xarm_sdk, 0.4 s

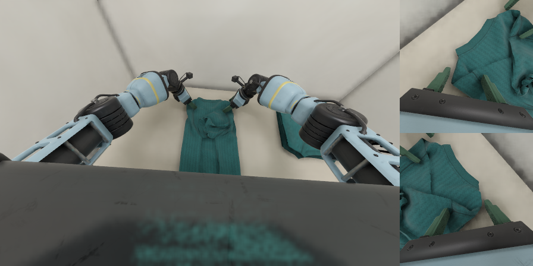R 678 -118 824, 22 45 -87, 90 -43 0, 82. L 686 87 827, 24 -44 -87, -88 -48 0, 72. Base. Camera 143 5 1371, 53 4 -85, 7 -100 0
right.set_servo_cartesian([678.2, -118.4, 824.4, 180.0, -30.0, 64.4])
right.set_gripper_position(630)
left.set_servo_cartesian([686.0, 86.6, 826.8, 179.9, -29.8, -61.3])
left.set_gripper_position(559)
base.move(0.0, 0.0, 0.0)

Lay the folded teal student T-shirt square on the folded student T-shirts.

right.set_servo_cartesian([679.4, -117.1, 815.4, 180.0, -30.0, 64.4])
left.set_servo_cartesian([687.5, 84.3, 817.8, 179.9, -29.7, -61.3])
base.move(0.0, -0.3, 0.0)
